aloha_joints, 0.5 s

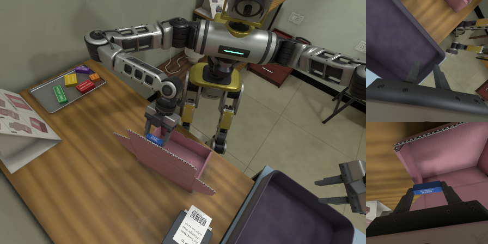R joints 92 58 -96 128 -115 89 95, 419 -234 905, 37 -17 -91, 39 92 -1, 69. L joints 114 29 -121 46 -49 95 -76, 563 267 1025, -11 -21 -97, -99 -1 11, 35. Torso joints 356. Base. Camera 750 -150 1500, -58 1 -82, -14 98 11
[1.991, 0.503, -2.120, 0.798, -0.850, 1.660, -1.333, 0.32, 1.612, 1.004, -1.674, 2.233, -2.014, 1.547, 1.652, 0.62, 0.356, 0.000, 0.000, 0.000]

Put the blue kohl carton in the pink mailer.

[1.994, 0.501, -2.119, 0.795, -0.848, 1.665, -1.332, 0.32, 1.582, 0.682, -1.672, 2.067, -2.020, 1.567, 1.780, 0.57, 0.354, 0.000, 0.000, 0.000]
